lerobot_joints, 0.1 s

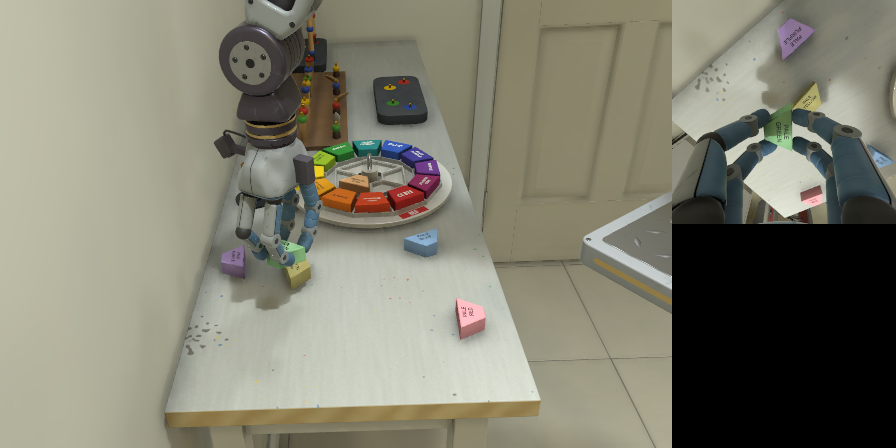R joints -42 49 103 1 28 108, 631 373 85, -1 0 -100, 39 -92 0, 22, tips 19 -22 146, 18 15 146, -18 16 146, -18 -16 146. Torso joints 520. Base. Camera 14 685 550, 71 -45 -54, -56 -83 -5
{"j1.pos": -41.9, "j2.pos": 48.8, "j3.pos": 103.3, "j4.pos": 0.6, "j5.pos": 28.1, "j6.pos": 108.3, "grip.pos": 17, "thumb_x.pos": 18.9, "thumb_y.pos": -22.4, "thumb_z.pos": 145.7, "index_x.pos": 18.4, "index_y.pos": 15.5, "index_z.pos": 145.9, "middle_x.pos": -18.4, "middle_y.pos": 15.6, "middle_z.pos": 145.8, "ring_x.pos": -18.4, "ring_y.pos": -16.1, "ring_z.pos": 145.8, "t1.pos": 519.8, "forward.pos": 0.0, "left.pos": 0.0, "turn_left.pos": 0.0}

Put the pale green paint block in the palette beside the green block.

{"j1.pos": -36.6, "j2.pos": 48.7, "j3.pos": 103.3, "j4.pos": 0.5, "j5.pos": 28.2, "j6.pos": 94.1, "grip.pos": 5, "thumb_x.pos": 18.8, "thumb_y.pos": -18.7, "thumb_z.pos": 144.4, "index_x.pos": 18.4, "index_y.pos": 10.4, "index_z.pos": 143.8, "middle_x.pos": -18.4, "middle_y.pos": 9.6, "middle_z.pos": 143.8, "ring_x.pos": -18.4, "ring_y.pos": -8.5, "ring_z.pos": 143.1, "t1.pos": 519.9, "forward.pos": 0.0, "left.pos": 0.0, "turn_left.pos": 0.0}
